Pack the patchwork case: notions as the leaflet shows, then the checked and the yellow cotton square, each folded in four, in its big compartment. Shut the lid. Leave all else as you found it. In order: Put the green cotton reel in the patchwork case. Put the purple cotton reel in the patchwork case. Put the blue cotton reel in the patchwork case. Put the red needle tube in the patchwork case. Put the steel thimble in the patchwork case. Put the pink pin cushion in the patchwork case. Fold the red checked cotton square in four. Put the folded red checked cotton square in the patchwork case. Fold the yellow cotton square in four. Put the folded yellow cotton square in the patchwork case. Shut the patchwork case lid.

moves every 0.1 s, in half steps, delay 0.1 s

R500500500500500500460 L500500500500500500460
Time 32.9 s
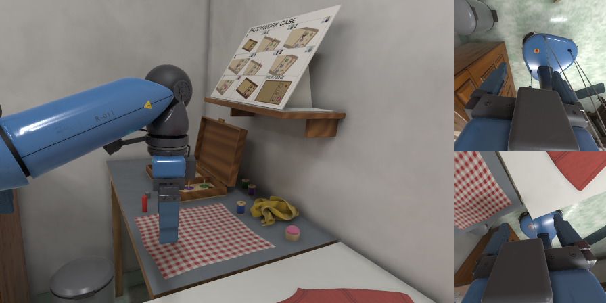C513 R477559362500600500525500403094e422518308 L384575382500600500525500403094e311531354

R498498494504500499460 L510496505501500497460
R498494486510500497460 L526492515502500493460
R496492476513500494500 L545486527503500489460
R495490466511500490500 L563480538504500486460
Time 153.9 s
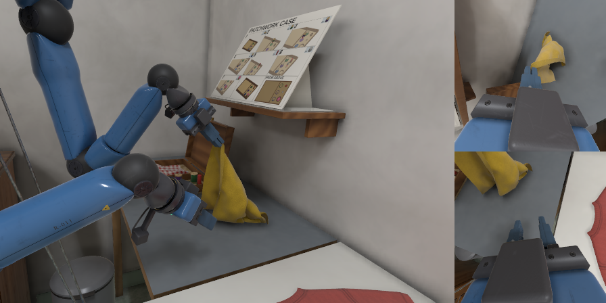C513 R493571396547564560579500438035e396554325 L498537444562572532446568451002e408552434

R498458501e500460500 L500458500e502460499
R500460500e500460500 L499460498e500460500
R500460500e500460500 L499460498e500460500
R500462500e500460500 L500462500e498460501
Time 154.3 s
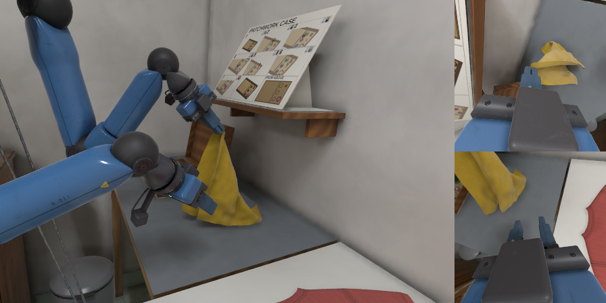C513 R492562396547564560579500438035e397545325 L498528444562572531446568451002e408543434

R500460500e500460500 L500460500e500460500
R500460500e500460500 L498462501e498460501
R500460500e500460500 L498460501e500460500
R499460498e500460500 L500458500e502460499
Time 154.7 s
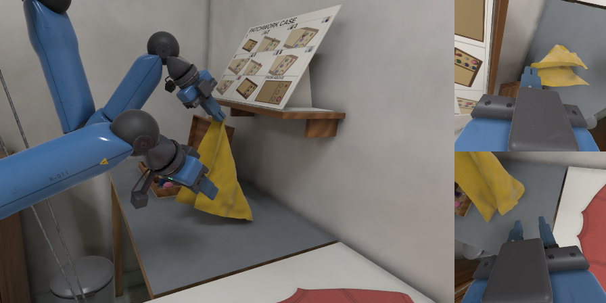C513 R492553396547564560579500438035e397536325 L498519444562572531446568451002e408534434

R499460498e500460500 L500458500e502460499
R500460500e500460500 L500462500e500460500
R500460500e500460500 L500460500e500460500
R498460501e500460500 L500460500e500460500
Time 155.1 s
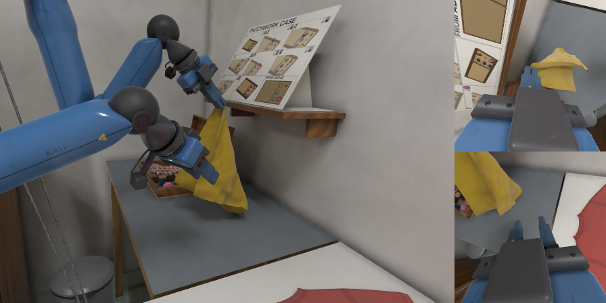C513 R492544396547564560579500438035e397527325 L498510444562572532446568451002e408526434

R498462501e500460500 L500462500e498460501
R500460500e500460500 L500460500e498460501
R500462500e500460500 L500462500e498460501
R500468500e497460499 L500468500e492462501
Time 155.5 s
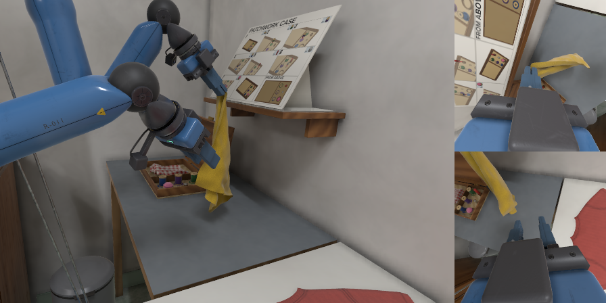C513 R492536396547564560579500438035e396518325 L498501444562572531446568451002e408517434

R500478500e497466499 L498478501e490468501
R500488500e498482501 L498488501e494484500
L500496500
hold
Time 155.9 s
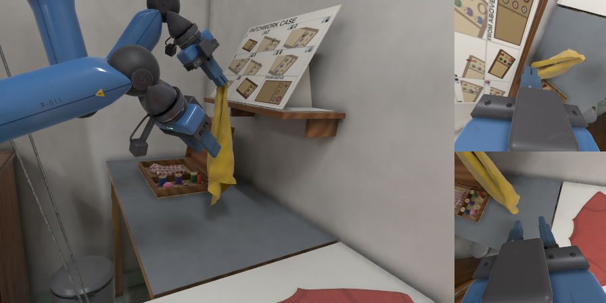C513 R492532396547564560579500439035e396513325 L498497444562572531446568451002e406512434

hold
hold
hold
hold
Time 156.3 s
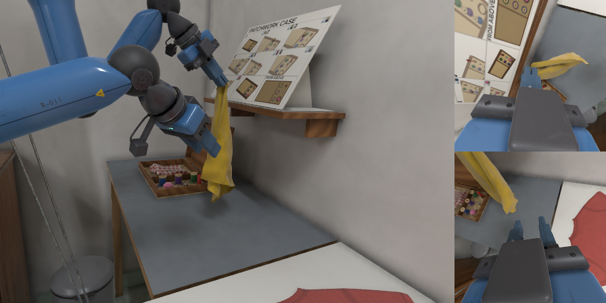C513 R493532396547564560579500438035e396513325 L498497444562572531446568451002e406513434

hold
hold
hold
hold
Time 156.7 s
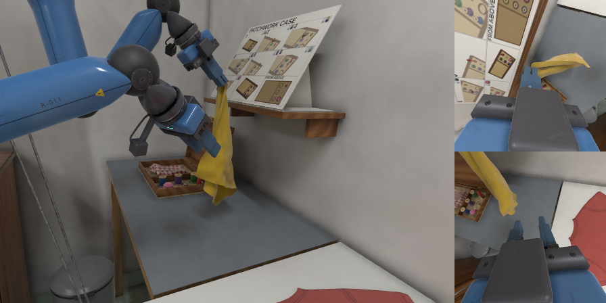C513 R492532396547564560579500438035e396513325 L498497444562572531446568451002e406513434

hold
hold
hold
hold
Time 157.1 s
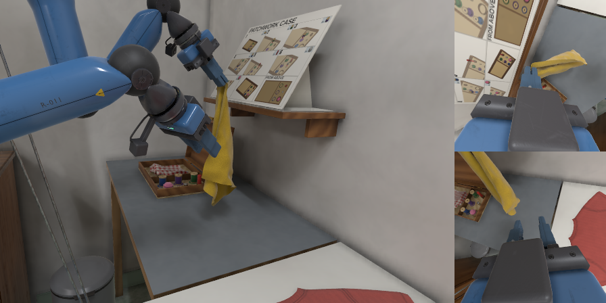C513 R492532396547564560579500438035e396513325 L498497444562572531446568451002e406513434

hold
hold
hold
hold
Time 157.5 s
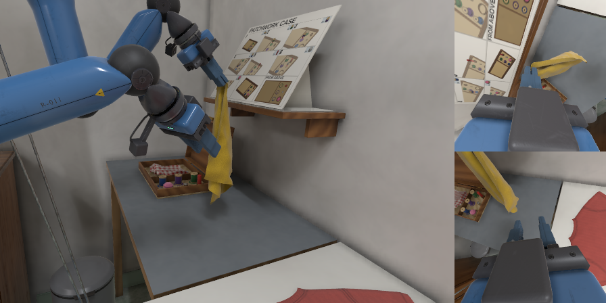C513 R492532396547564560579500438035e396513325 L498497444562572531446568451002e406513434

hold
hold
hold
hold
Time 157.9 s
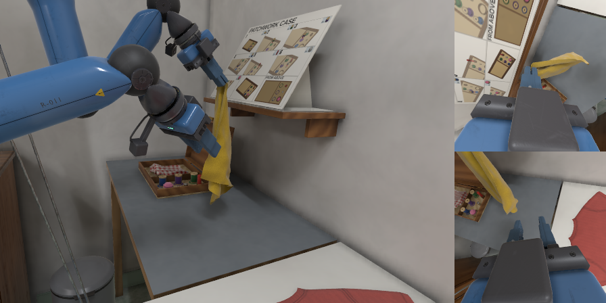C513 R492532396547564560579500438035e396513325 L498497444562572531446568451002e406513434

hold
hold
hold
hold
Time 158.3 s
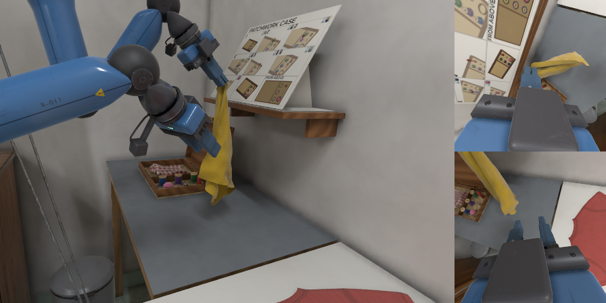C513 R492532396547564560579500438035e396513325 L498497444562572531446568451002e406512434

hold
hold
hold
hold
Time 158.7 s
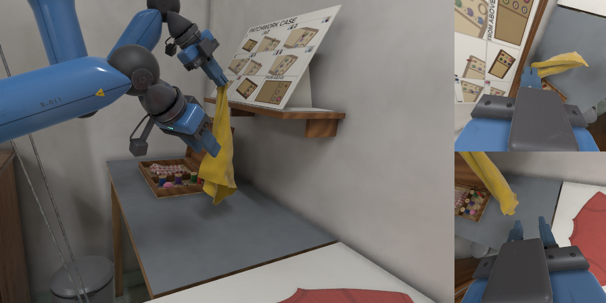C513 R492532396547564560579500438035e396513325 L498497444562572531446568451002e406512434

hold
hold
hold
hold
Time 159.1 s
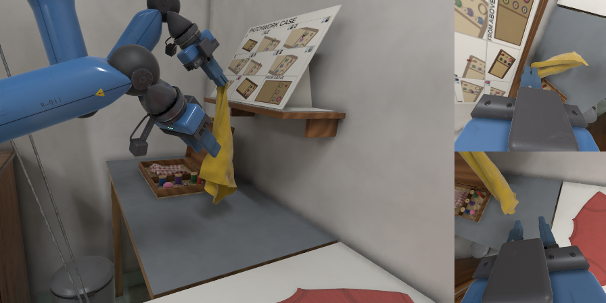C513 R492532396547564560579500438035e396513325 L498497444562572531446568451002e406512434

hold
hold
hold
hold
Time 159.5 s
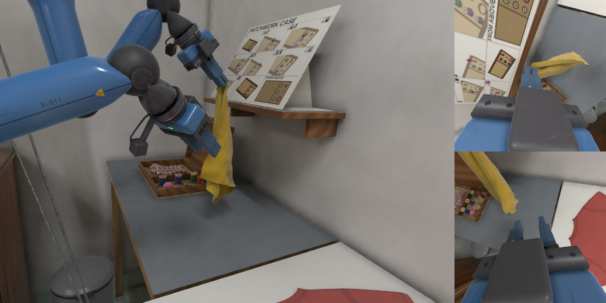C513 R492532396547564560579500438035e396513325 L498497444562572531446568451002e406512434

hold
hold
hold
hold
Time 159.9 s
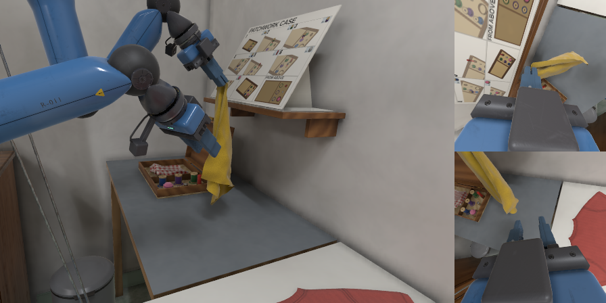C513 R492532396547564560579500438035e396513325 L498497444562572531446568451002e406512434

hold
hold
hold
R492510513502508499494
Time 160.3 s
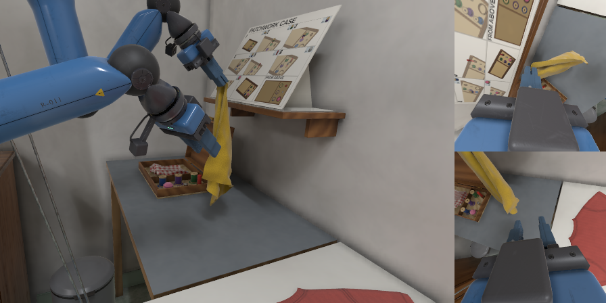C513 R492532396547564560579500438035e396513325 L498497444562572531446568451002e406512434

R484522528502516499500
R474532542501522497500
R469538552503528497500
R464542558505530496500
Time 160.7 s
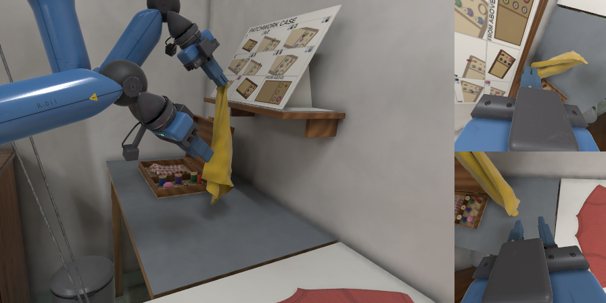C513 R487539405558563552567500426029e396513320 L498497444562572532446568451002e406512434

R466542557504530494500
R476540556504528494500
R486536553505526496500
R499532549504524499500
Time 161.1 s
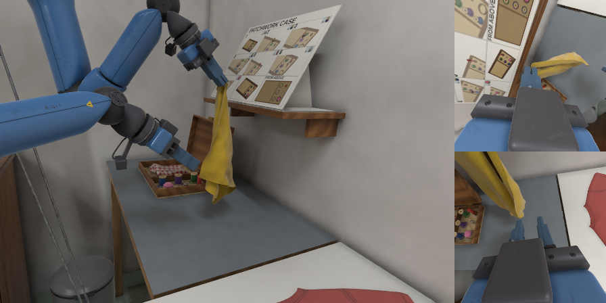C513 R482548418570559540550500413029e404514323 L498497444562572532446568451002e406512434

R509526546502520499500
R512520536501514497500
R509514522499508498500
R503506510
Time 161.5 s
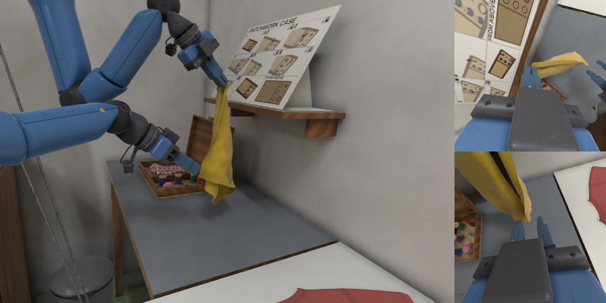C513 R484553426576557532539500408029e409514333 L498497445562572531446568451002e406512434

hold
hold
hold
hold
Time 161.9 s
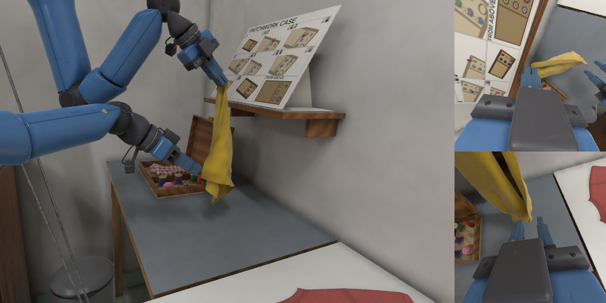C513 R484553426575557532539500408029e409514333 L498497444562572532446568451002e406512434

hold
hold
hold
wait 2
R500500500
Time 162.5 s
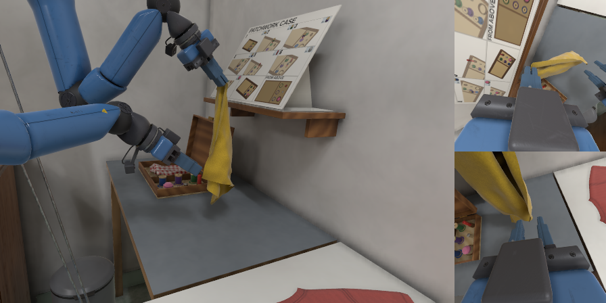C513 R484553426575557532539500408029e409514333 L498497444562572532446568451002e406512434

R503502501
R515510506
R525516511
R527520512
R525520511
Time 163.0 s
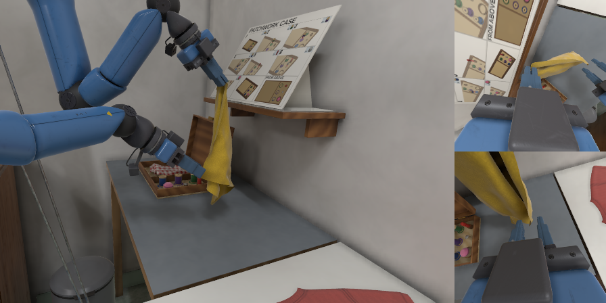C513 R487556428575557532539500408029e411514337 L498497444562572532446568451002e406512434

R521516508
R515510508
R508504504
R502502499
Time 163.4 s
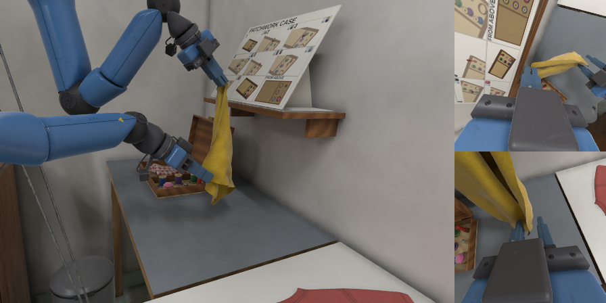C513 R492559430575557532539500408029e413514340 L498497444562572531446568451002e406512434

hold
hold
hold
hold
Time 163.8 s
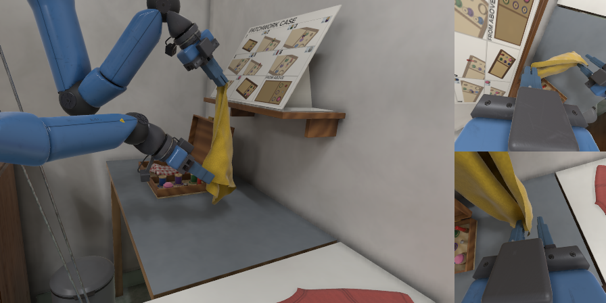C513 R492559429575557532539500408029e413514340 L498497444562572531446568451002e406512434

R500500500500500500470
hold
hold
hold
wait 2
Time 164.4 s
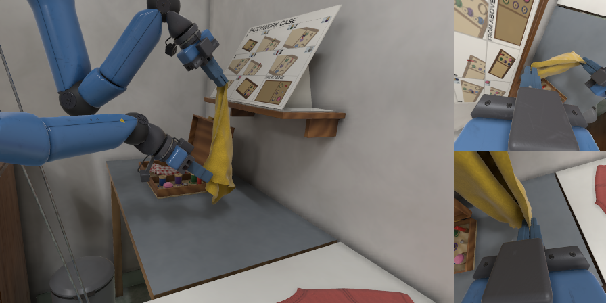C513 R492559429575557532539500408005e413514340 L498497444562572531446568451002e406512434

hold
hold
hold
hold
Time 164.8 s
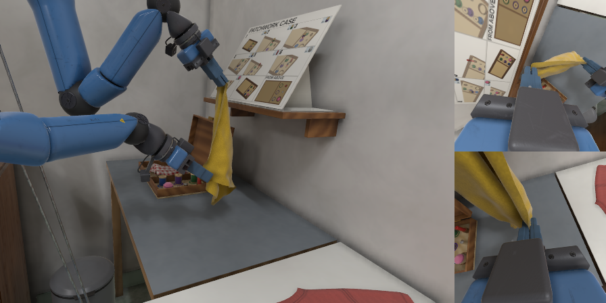C513 R492559429575557532539500408005e413514340 L498497444562572531446568451002e406512434

hold
hold
hold
hold
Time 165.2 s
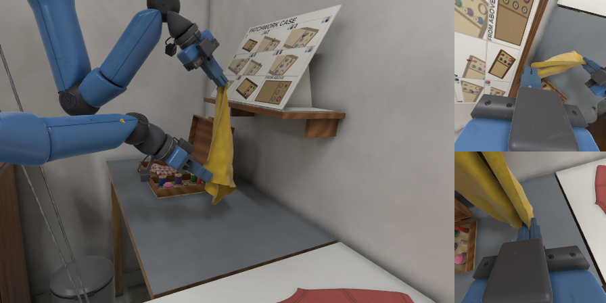C513 R492559429575557532539500408005e413514340 L498497444562572531446568451002e406512434

hold
hold
hold
hold
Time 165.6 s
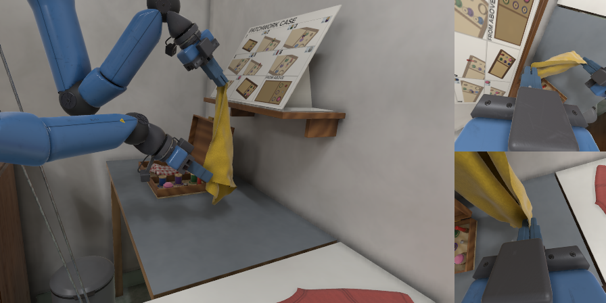C513 R492559429575557532539500408005e413514340 L498497444562572531446568451002e406512434

hold
hold
hold
hold
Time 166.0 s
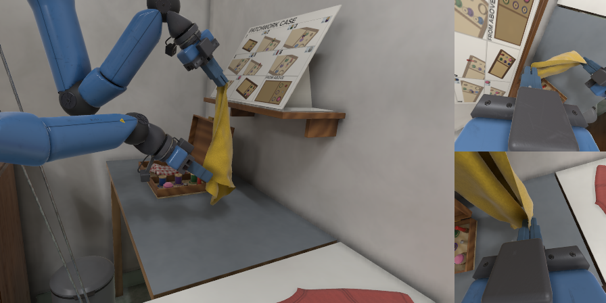C513 R492559429575557532539500408005e413514340 L498497444562572531446568451002e406512434

hold
hold
hold
hold
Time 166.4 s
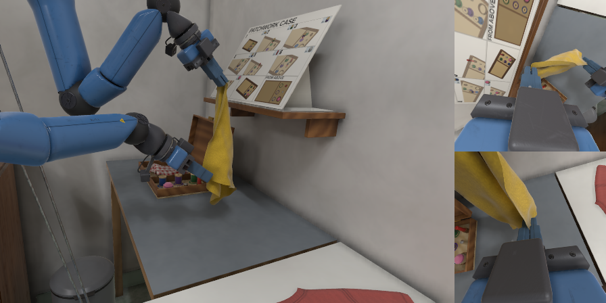C513 R492559429575557532539500408005e413514340 L498497444562572531446568451002e406512434

hold
hold
hold
hold
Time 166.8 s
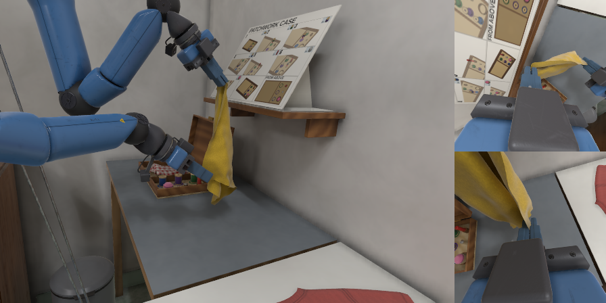C513 R492559429575557532539500408005e413514340 L498497444562572531446568451002e406512434

hold
hold
hold
hold
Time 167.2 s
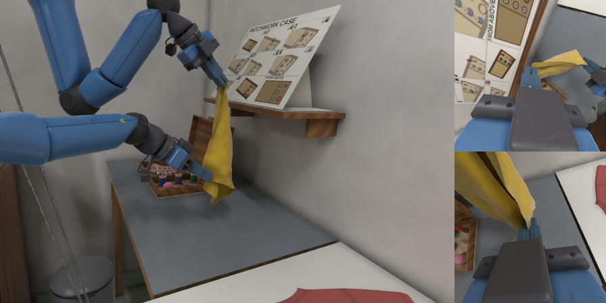C513 R492559429575557532539500408005e413514340 L498497444562572531446568451002e406512434

hold
hold
hold
hold
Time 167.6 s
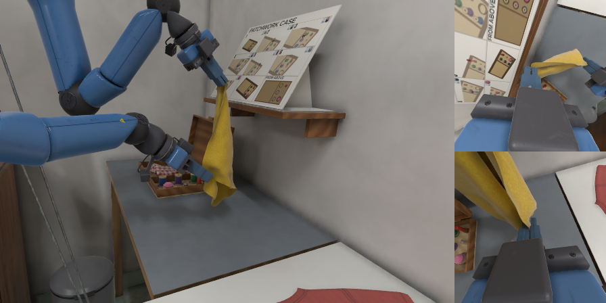C513 R492559429575557532539500408005e413514340 L498497444562572531446568451002e406512434

hold
hold
hold
hold
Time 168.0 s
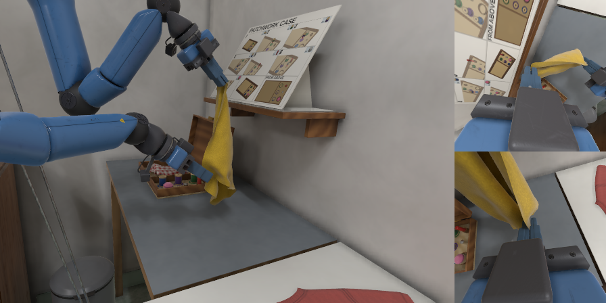C513 R492559430575557532539500408005e413514340 L498497444562572531446568451002e406512434

hold
hold
hold
hold
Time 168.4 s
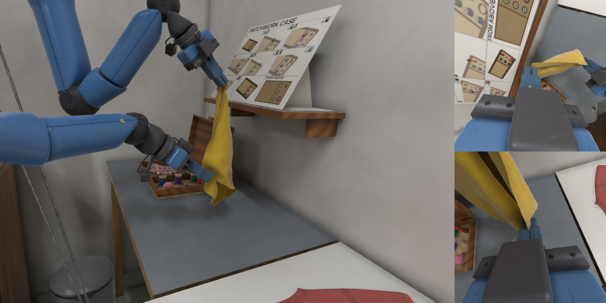C513 R492559429575557532539500408005e413514340 L498497444562572531446568451002e406512434

hold
hold
hold
hold
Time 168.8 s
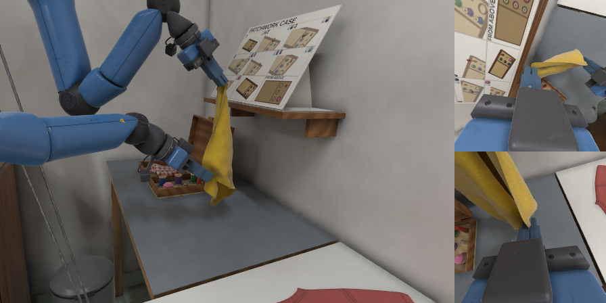C513 R492559429575557532539500408005e413514340 L498497444562572531446568451002e406512434

hold
hold
hold
hold
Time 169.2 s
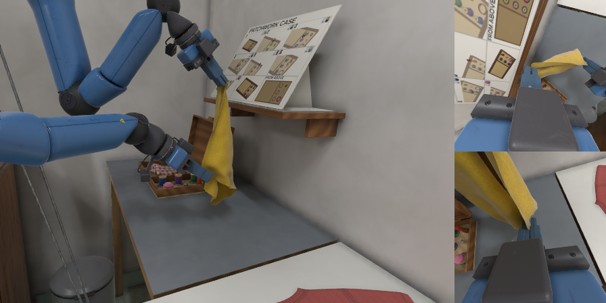C513 R492559429575557532539500408005e413514340 L498497444562572531446568451002e406512434

hold
hold
hold
hold
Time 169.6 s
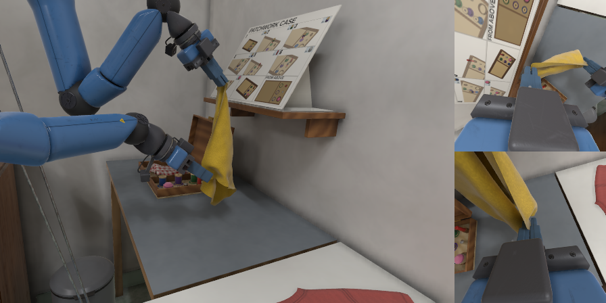C513 R492559429575557532539500408005e413514340 L498497444562572531446568451002e406512434

hold
hold
hold
hold
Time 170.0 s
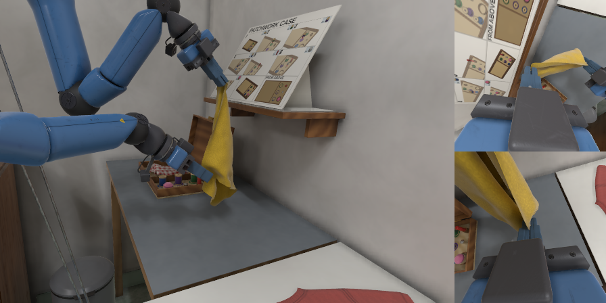C513 R492559429575557532539500408005e413514340 L498497444562572531446568451002e406512434

hold
hold
hold
hold
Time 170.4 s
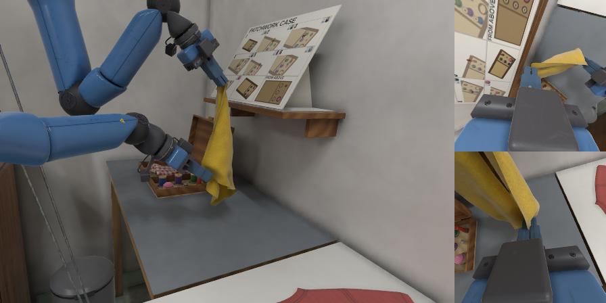C513 R492559429575557532539500408005e413514340 L498497444562572531446568451002e406512434

hold
hold
hold
hold
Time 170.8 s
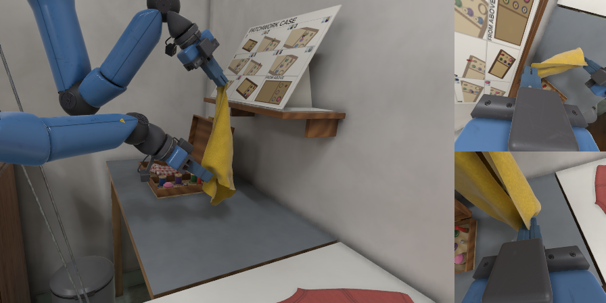C513 R492559429575557532539500408005e413514340 L498497444562572531446568451002e406512434

hold
hold
hold
hold
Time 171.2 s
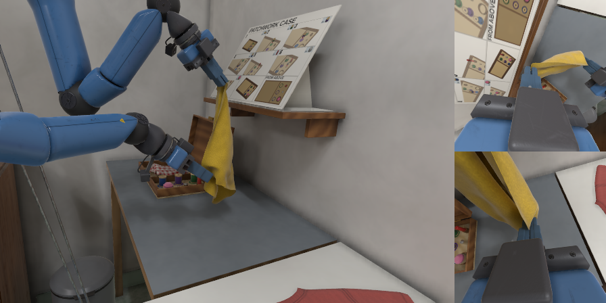C513 R492559430575557532539500408005e413514340 L498497444562572531446568451002e406512434

hold
hold
hold
hold
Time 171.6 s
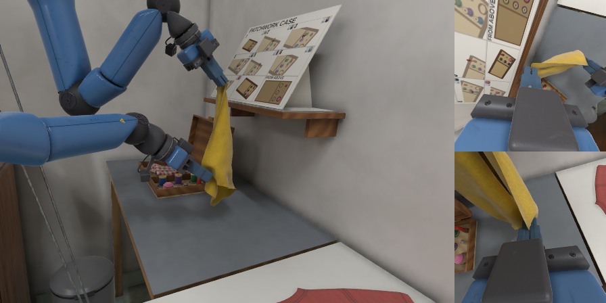C513 R492559429575557532539500408005e413514340 L498497444562572531446568451002e406512434

hold
hold
hold
hold
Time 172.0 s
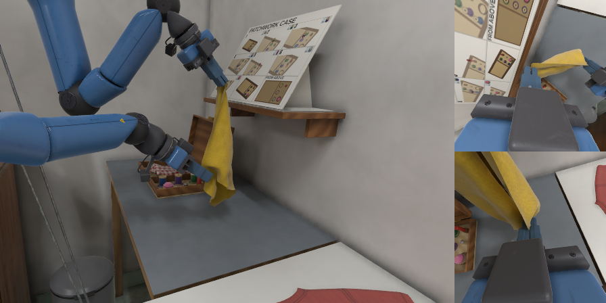C513 R492559429575557532539500408005e413514340 L498497444562572531446568451002e406512434

hold
hold
hold
hold
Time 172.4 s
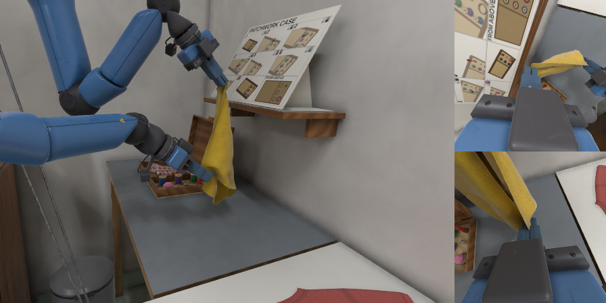C513 R492559429575557532539500408005e413514340 L498497444562572531446568451002e406512434

hold
hold
hold
hold
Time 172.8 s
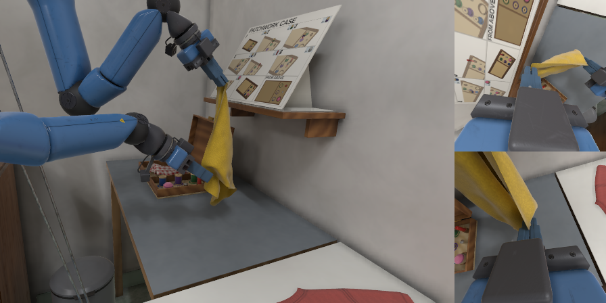C513 R492559429575557532540500408005e413514340 L498497444562572531446568451002e406512434

hold
hold
hold
hold
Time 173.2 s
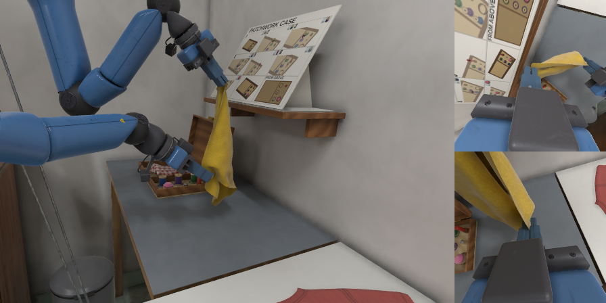C513 R492559429575557532539500408005e413514340 L498497444562572531446568451002e406512434

hold
hold
hold
hold
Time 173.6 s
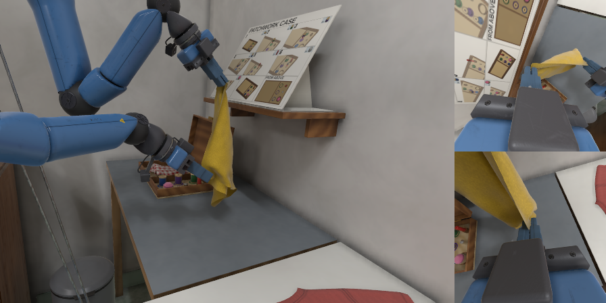C513 R492559429575557532539500408005e413514340 L498497444562572531446568451002e406512434

hold
hold
hold
hold
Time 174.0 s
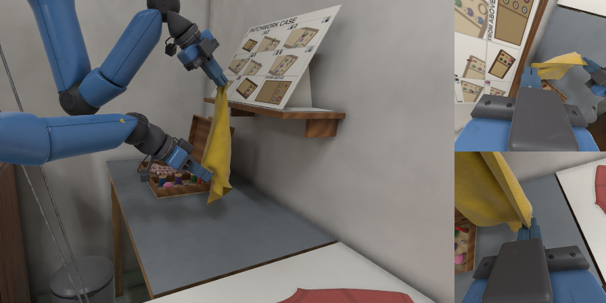C513 R492559429575557532539500408005e413514340 L498497444562572531446568451002e406512434

hold
hold
hold
hold
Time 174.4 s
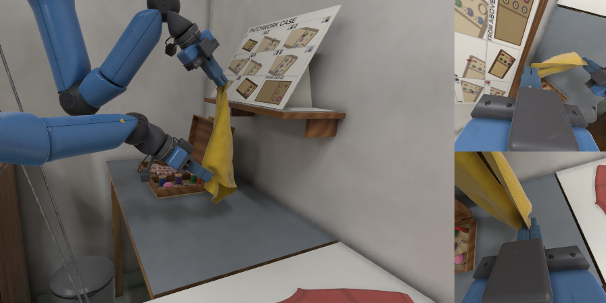C513 R492559429575557532539500408005e413514340 L498497444562572531446568451002e406512434

hold
hold
hold
hold
